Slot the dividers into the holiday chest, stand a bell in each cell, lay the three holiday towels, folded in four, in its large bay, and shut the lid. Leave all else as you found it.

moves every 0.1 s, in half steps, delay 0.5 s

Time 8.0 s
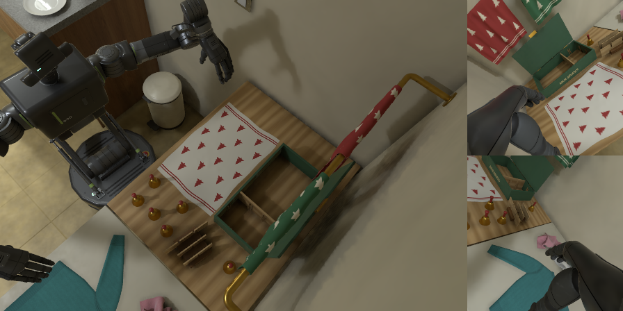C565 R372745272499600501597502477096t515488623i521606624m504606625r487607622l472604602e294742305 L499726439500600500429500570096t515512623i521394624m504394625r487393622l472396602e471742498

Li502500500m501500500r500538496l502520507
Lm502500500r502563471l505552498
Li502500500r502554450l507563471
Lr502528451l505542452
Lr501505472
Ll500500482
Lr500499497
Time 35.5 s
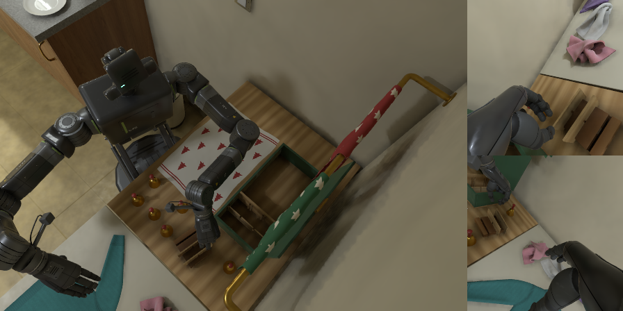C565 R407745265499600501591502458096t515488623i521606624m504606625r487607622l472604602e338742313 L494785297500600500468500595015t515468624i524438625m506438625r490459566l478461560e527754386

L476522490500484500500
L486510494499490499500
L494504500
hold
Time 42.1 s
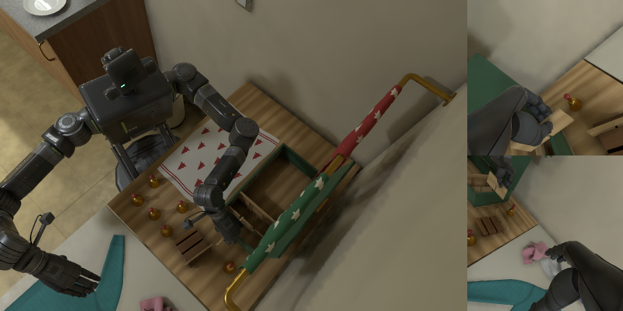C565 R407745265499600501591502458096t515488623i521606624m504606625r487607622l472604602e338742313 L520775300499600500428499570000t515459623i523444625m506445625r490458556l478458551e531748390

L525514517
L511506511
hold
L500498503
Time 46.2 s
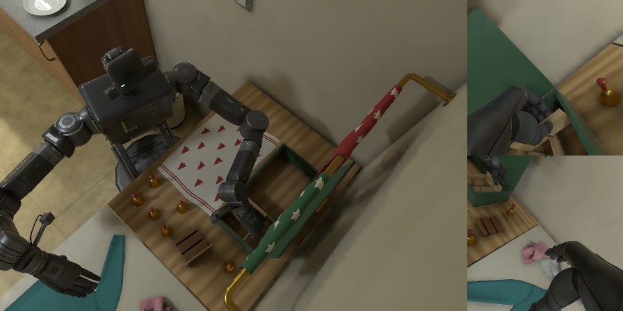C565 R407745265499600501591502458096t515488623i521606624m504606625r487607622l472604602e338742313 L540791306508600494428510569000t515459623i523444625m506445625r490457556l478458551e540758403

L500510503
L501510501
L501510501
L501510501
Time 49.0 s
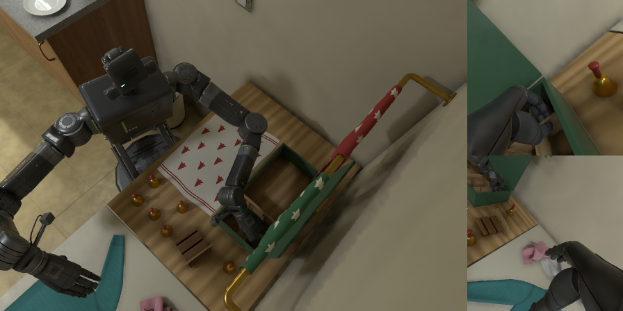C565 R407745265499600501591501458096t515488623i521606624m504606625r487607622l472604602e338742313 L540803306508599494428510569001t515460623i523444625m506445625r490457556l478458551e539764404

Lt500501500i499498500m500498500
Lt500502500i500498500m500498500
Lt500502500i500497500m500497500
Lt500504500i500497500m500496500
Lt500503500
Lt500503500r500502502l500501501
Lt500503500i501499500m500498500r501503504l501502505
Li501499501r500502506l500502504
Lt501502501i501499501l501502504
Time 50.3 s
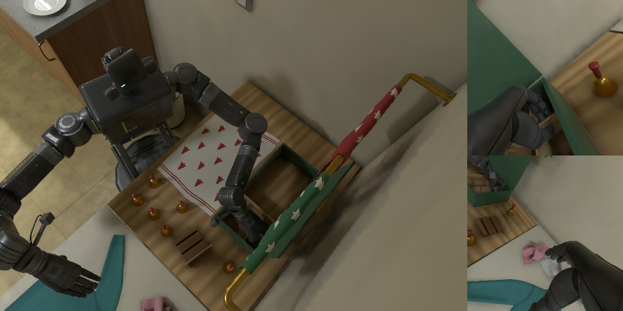C565 R407745265499600501591501458096t515488623i521606624m504606625r487607622l472604602e338742313 L540803306508599494428510569013t514467624i523439625m506439625r490460559l478460553e539764404

L500482503r500500502l500500501
L499460504r500500502
L494436503
L490424498500502500500
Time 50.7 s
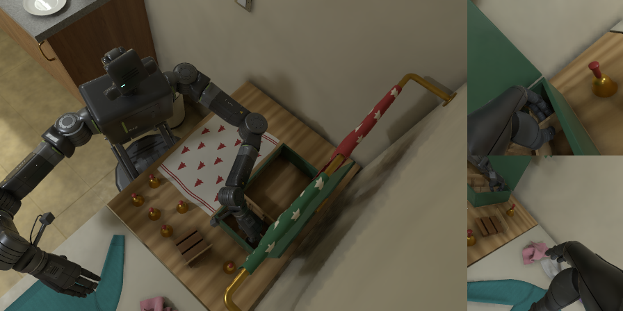C565 R407745265499600501591501458096t515488623i521606624m504606625r487607622l472604602e338742313 L540803306508599494428510569016t515469625i524438626m506438625r490460563l479461558e540764404

L479428493
L465444490501504501500
L445466484503506503500e481476466
L432484476504506504500
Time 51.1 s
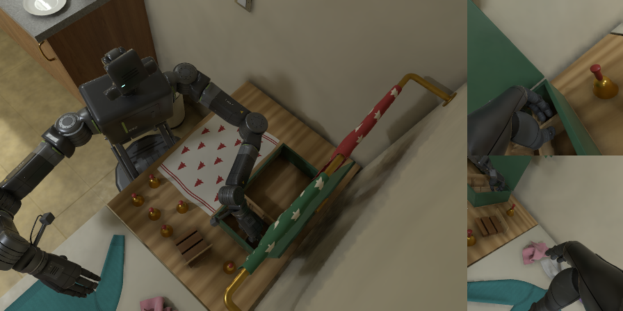C565 R408745265499600501591502458096t515488623i521606624m504606625r487607622l472604602e338742313 L540798306508599494428510569016t515469625i524437626m506438625r490460565l478461560e540761403

L425496472504508504500
L423500469504508504500
L423502469501508504500
L420500469501508504500
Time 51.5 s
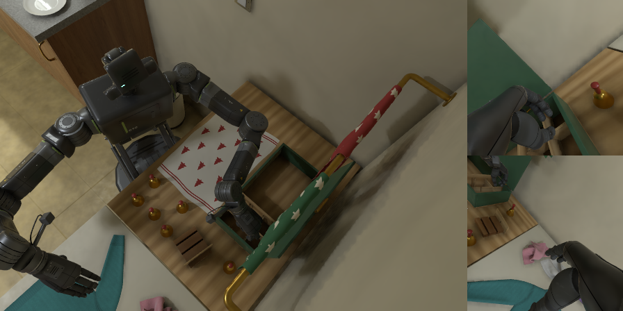C565 R407745265499600501591502458096t515488623i521606624m504606625r487607622l472604602e338742313 L534785304507600494430509570016t515469625i524437626m506438625r490460566l478461560e537755398

L421504470503508506500e455494457
L420506469504508504500
L424516468503506503500
L430528468501506501500
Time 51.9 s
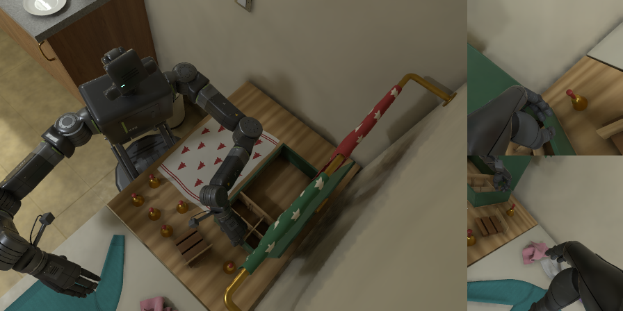C565 R407745265499600501591502458096t515488623i521606624m504606625r487607622l472604602e338742313 L518785298504600497433505574016t515469625i524437626m506438625r490460566l478461560e530755389

L441536468500504503500
L452538468
L464536477e464506477
L475528485e476492484
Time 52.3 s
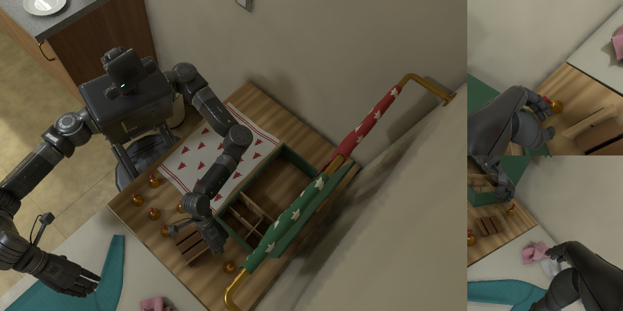C565 R407745265499600501591501458096t515488623i521606624m504606625r487607622l472604602e338742313 L501786291501600500438501578016t515469625i524437626m506438625r490460566l478461560e520754380

L487514493e486488491
hold
hold
hold
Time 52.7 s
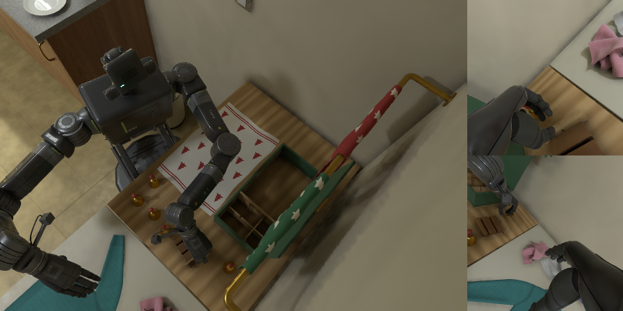C565 R407745265499600501591502458096t515488623i521606624m504606625r487607622l472604602e338742313 L489794284500600500439499580016t515469625i524437626m506438625r490460566l478461560e510757375

hold
L500500503
L500504503
L500506503e497494497
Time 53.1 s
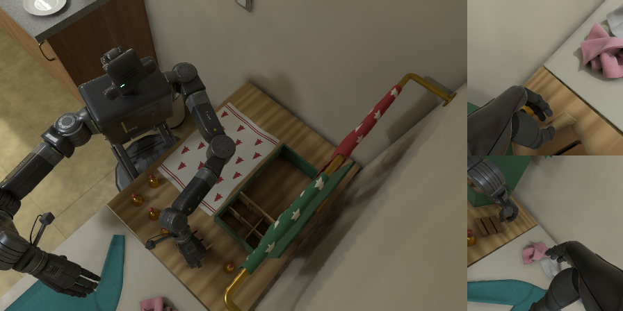C565 R407745265499600501591501458096t515488623i521606624m504606625r487607622l472604602e338742313 L486797283500600500439500580016t515469625i524437626m506438625r490460566l478461560e509755374

L501508501e497490497
L501510501e497494497
L501512501e497500497
L500510503
L501508501
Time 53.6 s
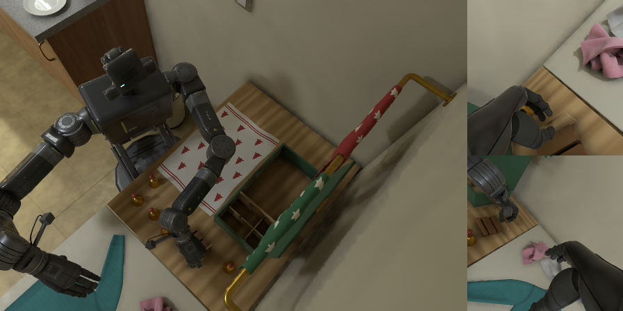C565 R407745265499600501591502458096t515488623i521606624m504606625r487607622l472604602e338742313 L486798283500600500439500580016t515469625i524437626m506438625r490460566l478461560e509755374

L500508503
L500508503
L501506501
L501504501
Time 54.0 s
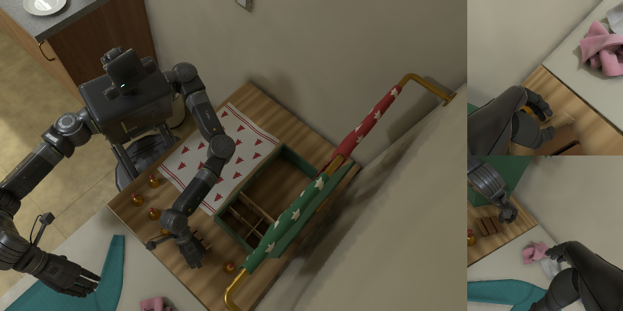C565 R407745265499600501591502458096t515488623i521606624m504606625r487607622l472604602e338742313 L486801282500600500439500579016t515469625i524437626m506438625r490460566l478461560e509755374

hold
hold
Lt500499500i500502500
Lt500498500m500501501
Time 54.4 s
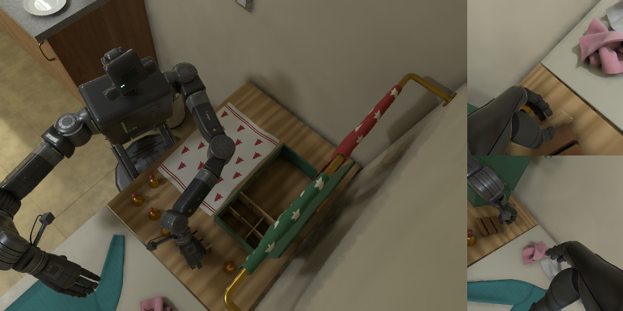C565 R407745265499600501591501458096t515488623i521606624m504606625r487607622l472604602e338742313 L486803282500600500439500579016t515469625i524437626m506438625r490460566l478461560e509756374

L499498504t500494499i499504499m500501500l500500499
Lt500497500i500503500l501500500
Lt500495500i500506500m500505500
hold
Lt500495500i500506500
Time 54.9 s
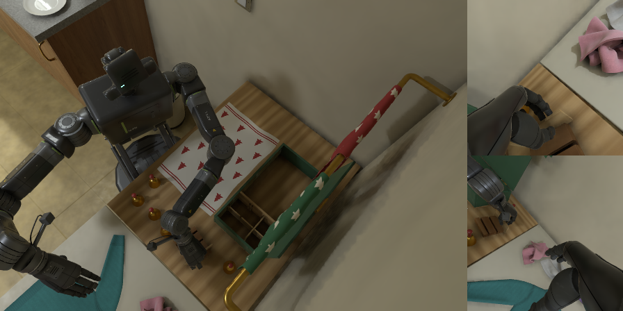C565 R407745265499600501591501458096t515488623i521606624m504606625r487607622l472604602e338742313 L486804282500600500439500579015t515468625i524439626m506438625r490460566l478461560e509756374

Lt500495500m500505500
Lt500500499i500501500m501505500
Lt500501499m500505500
Lt501489497i499507498m500503498r500500499l500500499
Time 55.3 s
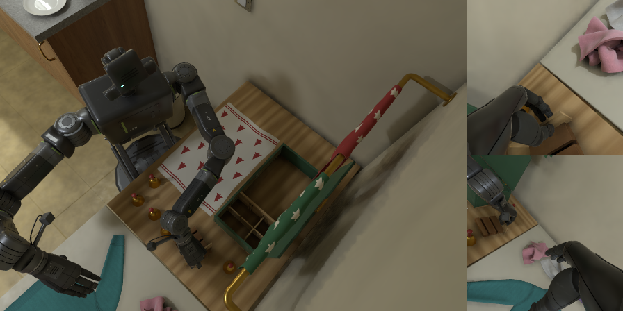C565 R407745265499600501591502458096t515488623i521606624m504606625r487607622l472604602e338742313 L486804282500600500439500579005t515463625i524444626m506442625r490460566l479461559e509756374

Lt502478493i498511496m499505496r500500497l500500497
Lt503472489i497513495m499508494
Li496513494r500500497
Lt502476490i496514494r500500497l501500498
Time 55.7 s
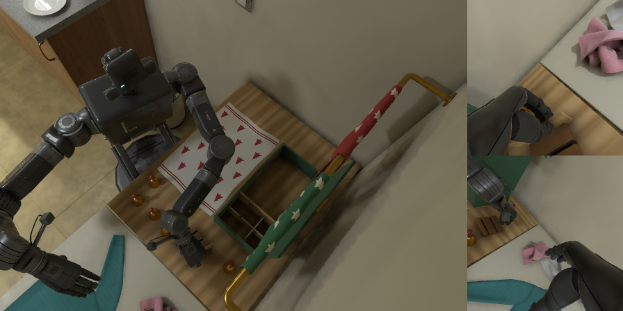C565 R407745265499600501591501458096t515488623i521606624m504606625r487607622l472604602e338742313 L486804282500600500439500579003t515464625i524445626m507446626r490460566l479461560e509756374

Lm500510495l501499498
L500486503r500500497l501499498
L500466503r500500497l500500498
L500444503500498500500
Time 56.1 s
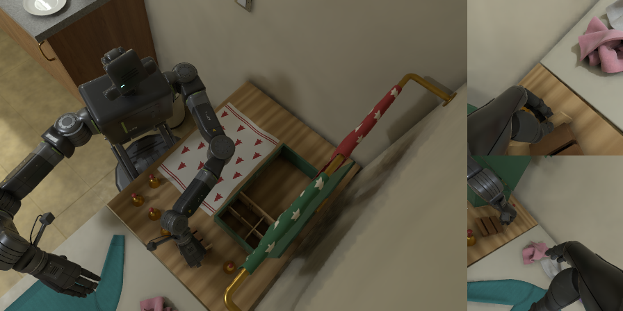C565 R407745265499600501591502458096t515488623i521606624m504606625r487607622l472604602e338742313 L486804282500600500439500579000t515460625i524446626m506445625r490460563l479461557e509756374

L500430506r500499497l500500498e499448496
L501420507e500436497
L504416507e497442497
L510422510t503476490r499499499l500499499e501458504
L517434517e510468507
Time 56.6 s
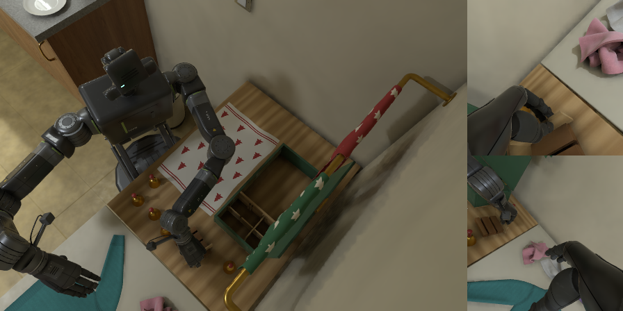C565 R408745265499600501591502458096t515488623i521606624m504606625r487607622l472604602e338742313 L486800282500600500439500579000t515460625i525446626m507445625r490460559l479460554e509753373

L531452529500498497500e525476517
L542472540500494497500r500498499l500499499
L556482549499492499500
L559492555499492499500
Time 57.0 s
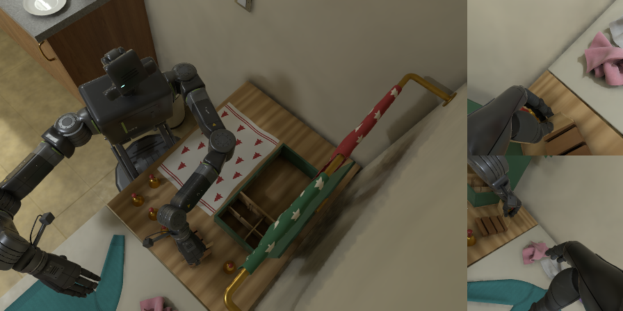C565 R407745265499600501591501458096t515488623i521606624m504606625r487607622l472604602e338742313 L486784283500600500438500579000t515460625i525447626m507445625r490459557l479460552e510742374

L560498556497492497500
L558498558497492497500
L558498558499492499500t504476489e549500547
L559498555500492497500e544496549
